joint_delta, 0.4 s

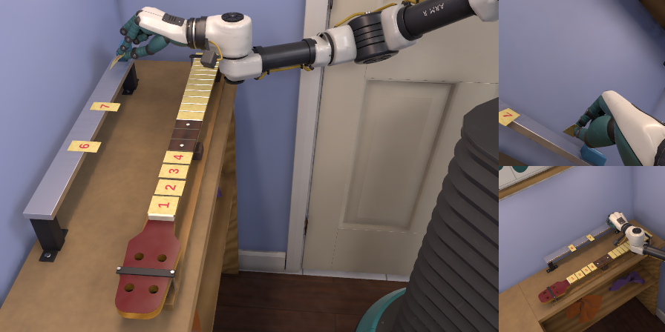R joints 13 49 77 -36 -25 85, 572 -625 133, 65 -44 -62, 51 -35 79, 0, tips 15 40 124, 17 51 125, 7 44 69, -10 41 61, -22 40 55. Torso joints 317. Base. Camera 800 279 617, -37 -65 -66, -87 50 0

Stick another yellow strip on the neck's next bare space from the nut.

R479491575562432434501t500505499i500499500m500500500r500500500l500500500 B500500500
